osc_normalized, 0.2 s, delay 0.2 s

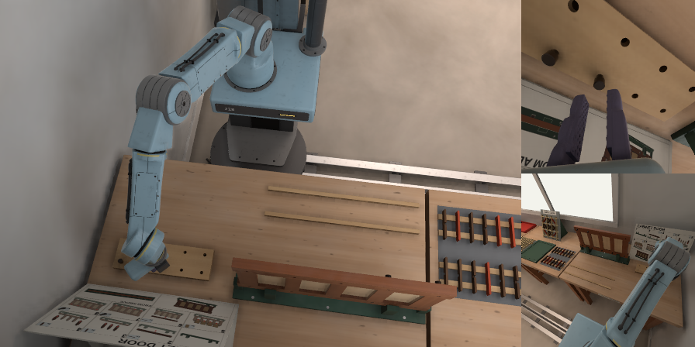R 685 -148 64, -1 0 -100, -71 70 0, 21. Base. Camera 940 180 1287, -40 -8 -91, -14 99 -2

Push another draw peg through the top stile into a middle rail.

[0.001, -0.007, -0.090, 0.001, 0.000, -0.014, 0.41, 0.000, 0.000, 0.000]
